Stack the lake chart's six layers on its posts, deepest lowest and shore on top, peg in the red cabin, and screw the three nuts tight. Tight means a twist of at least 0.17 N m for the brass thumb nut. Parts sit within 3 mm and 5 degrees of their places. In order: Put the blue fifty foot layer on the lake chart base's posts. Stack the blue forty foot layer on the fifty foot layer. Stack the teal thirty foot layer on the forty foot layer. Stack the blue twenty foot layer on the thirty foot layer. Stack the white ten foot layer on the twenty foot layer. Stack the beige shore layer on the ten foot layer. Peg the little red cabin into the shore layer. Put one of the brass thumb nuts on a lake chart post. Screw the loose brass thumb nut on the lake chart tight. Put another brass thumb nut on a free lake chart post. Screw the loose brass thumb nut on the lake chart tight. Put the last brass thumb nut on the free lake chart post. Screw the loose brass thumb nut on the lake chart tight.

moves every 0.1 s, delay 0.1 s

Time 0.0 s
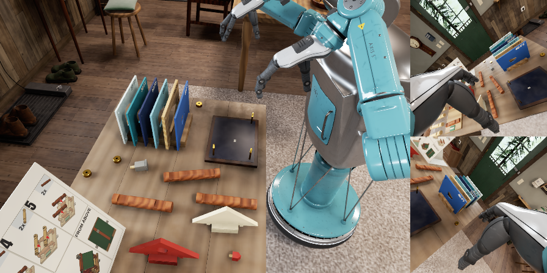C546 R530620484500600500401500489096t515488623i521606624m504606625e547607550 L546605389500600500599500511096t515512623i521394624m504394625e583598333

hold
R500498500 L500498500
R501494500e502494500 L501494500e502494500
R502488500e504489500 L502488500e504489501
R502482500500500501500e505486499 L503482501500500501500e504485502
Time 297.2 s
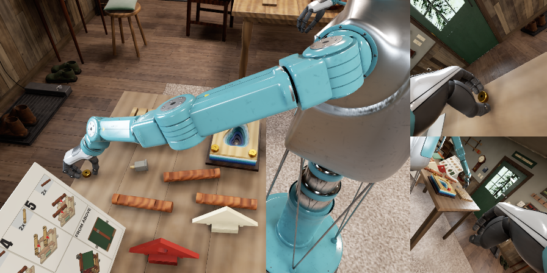C546 R604638537469594487412466466012t516533625i521560626m504560625e687601504 L406685388501600501599499511033t515477624i524429625m506429625e487603359

Lm500505500
Lt500495500i500504500m500505500
Lt500495500i500504500m500505500
Li500504500m500505500
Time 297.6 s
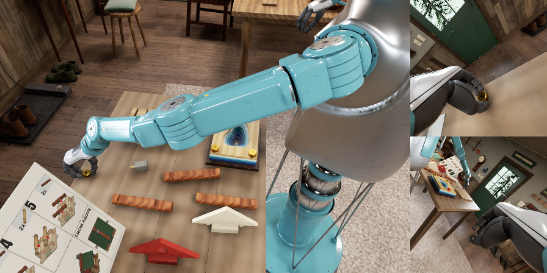C546 R604638537469594487412466466012t516533625i521560626m504560625e687601504 L406685388501600501599499511022t515471625i524433625m506435625e487603359

Lt500496500i500504500m500505500
Lt500501500i500504500m500501500
Lt500498499i499500500m500501499
Lt500491497i499502499m500504498
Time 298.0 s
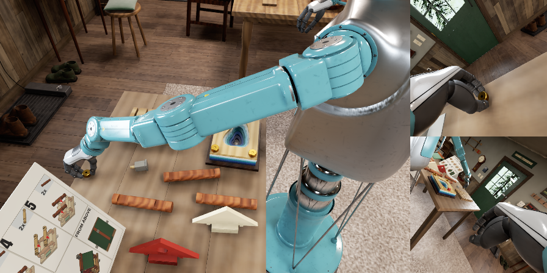C546 R604638537469594487412466466012t516533625i521560626m504560625e687601504 L406685388501600501599499511020t515471625i524436625m506437626e487603359

Lt501484495i499504498m500506497
Lt501487497m500506498
hold
L500498500i499505499
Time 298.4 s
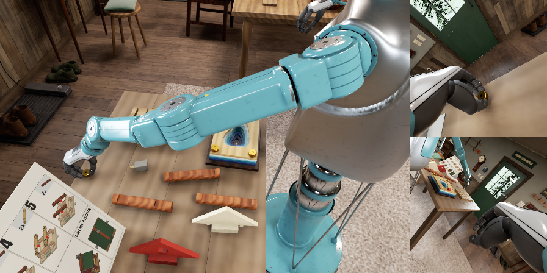C546 R604638537469594487412466466012t516533625i521560626m504560625e687601504 L406685388501600501599499511017t515468624i524436625m506437625e487603359

L500486500e497488492
L500472500
L504459500
L509453501
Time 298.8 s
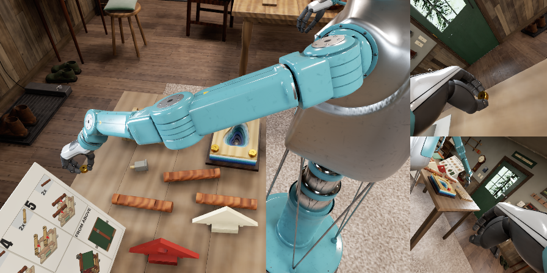C546 R604638537469594487412466466012t516533625i521560626m504560625e687601504 L407675388500600500599500511017t515468624i524435625m506437625e486596352

L515453502t501488496i499507498m500507497
L521457502t501486496m499508497
L521466502t501485495i499508498m499509496
L517476501
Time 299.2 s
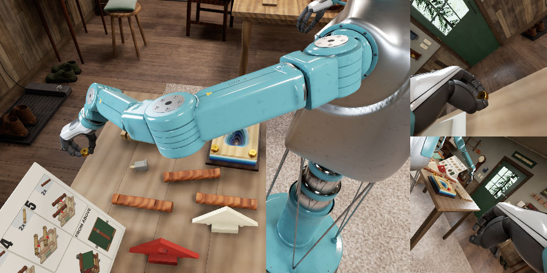C546 R604638537469594487412466466012t516533625i521560626m504560625e687601504 L414657389500600501599500511016t515468624i524436625m506438625e487587339

L509488501m500508497
Lt501488496i499507498m500506498
L500499501t501489497i499506498
L500499500t500490497m500505498
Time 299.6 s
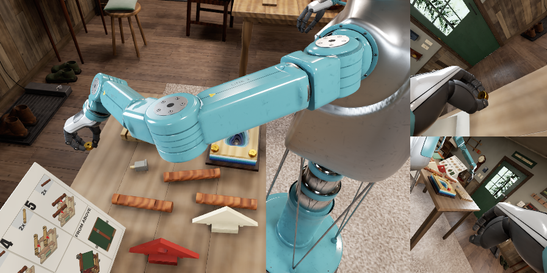C546 R604638537469594487412466466012t516533625i521560626m504560625e687601504 L417654389501600500599499511016t515468624i524436625m506438625e488586337

B499500499
B492500490
B480501473
B468502456
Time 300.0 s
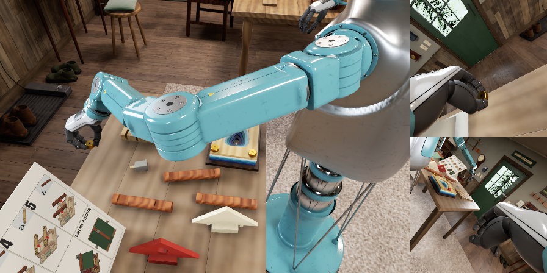C546 R615638533468594489410466471012t516533625i521560626m504560625e694601498 L420654396501600500600499505016t515468624i524436625m506438625e488586339

B459503445
B456503442
B459503446
B468503457
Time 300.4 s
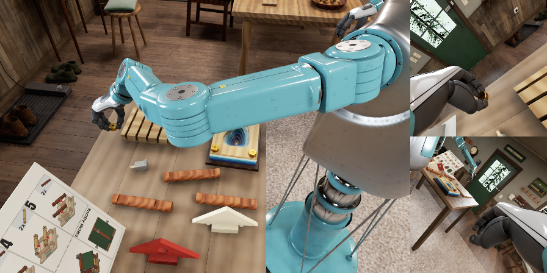C546 R651638516466594495407466487012t516533625i521560626m504560625e722601468 L436653414501600500599499488016t515468624i524436625m506438625e492586347

B481502473
hold
hold
hold
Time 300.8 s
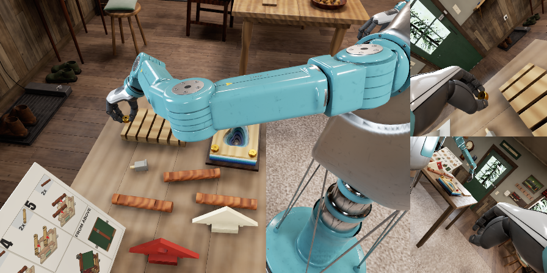C546 R656638513466594496406466490012t516533625i521560626m504560625e728601459 L438654417501600500599499485016t515468624i524436625m506438625e493586349

hold
hold
hold
hold
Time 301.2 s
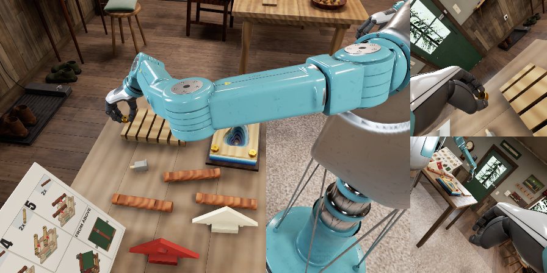C546 R656638513466594496406466490012t516533625i521560626m504560625e728601459 L438653417501600500599499485016t515468624i524436625m506438625e493586349

L518501504500505500500
L537502508500510500500
L552502512500513500500
L560502514500515500500t501488496i499507498m500506497
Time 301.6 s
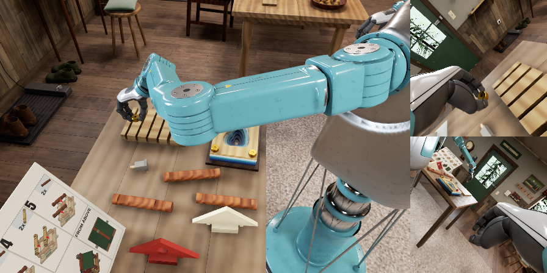C546 R656638513466594496406466490012t516533625i521560626m504560625e728601459 L451654420500600500596500473016t515468624i524436625m506438625e493586344

L564502514500517500500t502486496m500507497
L565502515500518499500t502485495i499508497e501501497
L564501518499518499500e499501505
L563500522500517500500e498504514
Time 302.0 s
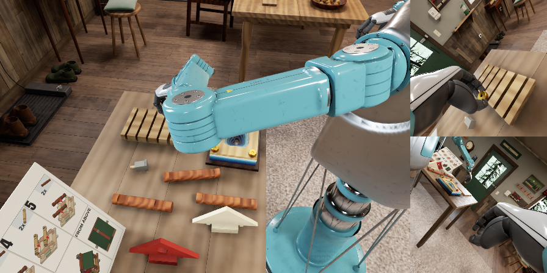C546 R656638513466594496406466490012t516533625i521560626m504560625e728601459 L479655427500600500586500449016t515468624i524436625m506438625e494587343

L561500527500518500500t501488496i498507498m500506498
L559501531500518499500t501490498i498506499m501505499
L559502532500518499500
L560503529500518500500t501490497m500505498e501511537
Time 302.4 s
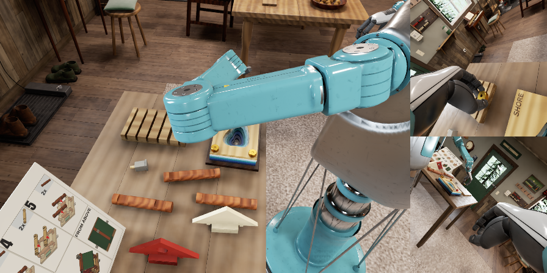C546 R656638513467594496406466490012t516533625i521560626m504560625e728601459 L505655439500600500569500428016t515468624i524436625m506438626e493591355

L562505517500517500500
L563508504500515499500
L559512495500513499500t501488497i499507498
L551515491500511500500t501490497i499506498
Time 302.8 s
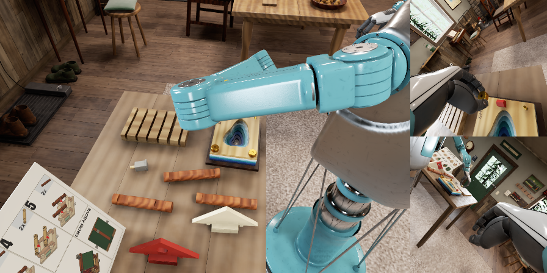C546 R656638513467594496406466490012t516533625i521560626m504560625e728601459 L532658442500600500551500414016t515468624i524436625m506438625e496598366

L534520492500507500500e507516512
L518522495
L506514498500501499500
L502505499
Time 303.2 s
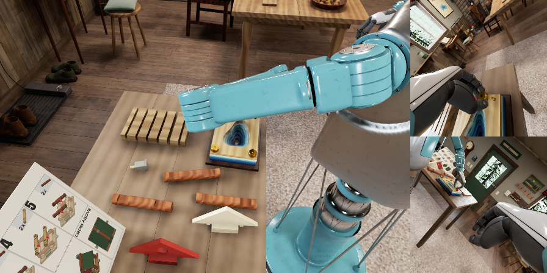C546 R656638513466594496406466490012t516533625i521560626m504560625e728601459 L542666440500600500545500411016t515469624i524436625m506439625e498604370

hold
hold
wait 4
L499500500500500501500
L499500501
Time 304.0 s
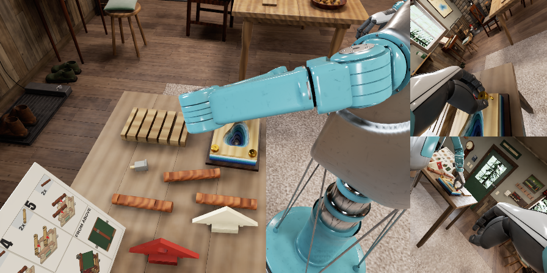C546 R656638513466594496406466490012t516533625i521560626m504560625e728601459 L542666440500600500545500411016t515469624i524436625m506439625e498604369

hold
hold
hold
Le502505496
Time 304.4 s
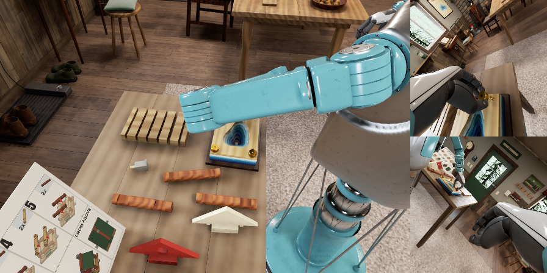C546 R656638513466594496406466490012t516533625i521560626m504560625e728601459 L542666440500600500545500411016t515469624i524436625m506439625e498604370

Le506516489
Le510524484
Le512526484
Le514526484
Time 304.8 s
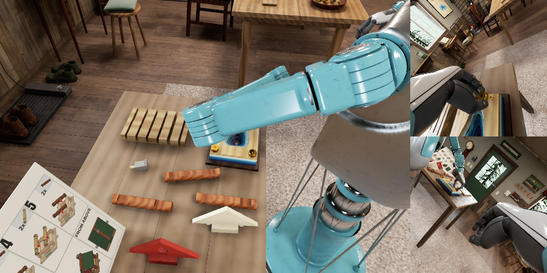C546 R656638513466594496406466490012t516533625i521560626m504560625e728601459 L542666440500600500545500411016t515469624i524436625m506439625e502613364

Le516526485
Le518526486
Le520526487
Le523526487
